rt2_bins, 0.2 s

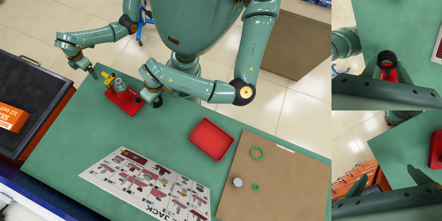R 460 -304 50, 0 0 -100, 0 100 0, 110. L 410 96 135, 0 0 -100, 100 -8 0, 51. Base. Camera 660 321 853, -30 -21 -93, -58 81 1

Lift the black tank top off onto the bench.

0 128 128 128 128 128 128 0 122 146 112 128 128 136 158 128 128 128
